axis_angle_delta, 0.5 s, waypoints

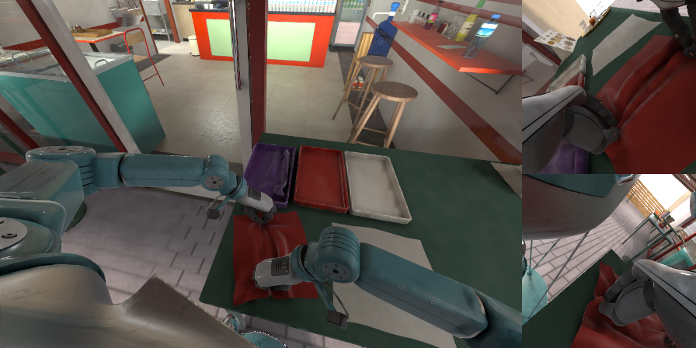R 265 75 15, 0 0 -100, -36 93 0, 0, tips 15 44 122, 17 58 125, 5 55 124. L 412 186 13, 1 0 -100, -49 87 -1, 0, tips 16 -44 120, 21 -58 124, 4 -61 123. Base. Head 28 46. Camera 142 37 537, 61 33 -72, 47 -88 0

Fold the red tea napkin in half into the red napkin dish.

right position: 0.0 0.0 -0.1; thumb: 0.4 2.3 -1.1; index: 0.3 -2.0 -0.9; middle: 0.0 -0.9 -0.5
left position: -0.4 0.7 -0.2; rotation: 0.74 0.67 0.01 0.3; gripper: 0.0; thumb: 0.2 -2.0 -0.9; index: -0.1 1.8 -0.7; middle: 0.0 0.9 -0.2
base: 0.0 0.0 0.0
